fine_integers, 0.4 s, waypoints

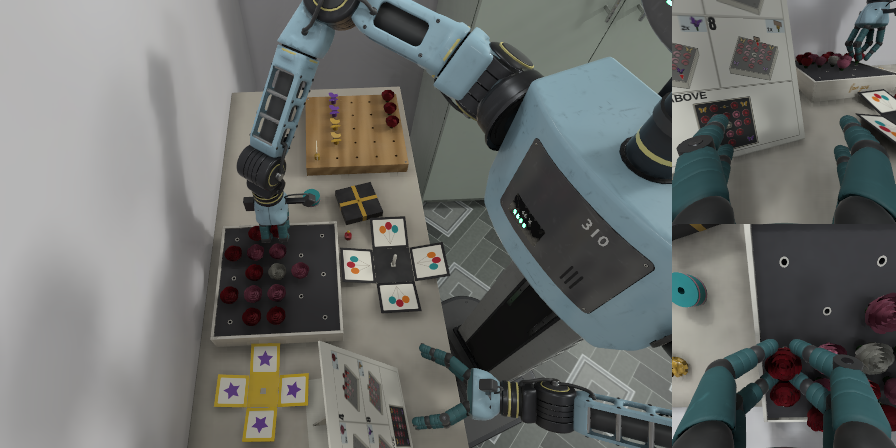R 424 -354 843, 0 0 -100, 34 94 0, 10, tips 19 -13 129, 19 13 130, -19 12 129, -19 -12 130. L 275 64 815, 80 -54 -26, -56 -83 0, 112, tips 19 66 131, 19 -66 131, -19 -66 131, -19 66 131. Base. Camera 483 142 1642, -20 -49 -85, -92 39 -1
42359,-35375,84327,-5412,-30914,-48,1047,1925,-1329,12905,1857,1338,12982,-1857,1191,12886,-1857,-1238,12983,27530,6380,81534,21472,-6586,16418,11170,1856,6605,13107,1857,-6608,13104,-1857,-6606,13105,-1857,6612,13103,0,0,0

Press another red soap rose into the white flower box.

42296,-35514,83463,-5410,-30932,-33,0,1865,-782,12689,1857,595,12705,-1857,409,12599,-1857,-631,12769,27530,6381,81536,21463,-6581,16423,11170,1856,6612,13103,1857,-6616,13100,-1857,-6615,13100,-1857,6616,13100,8,-2,0
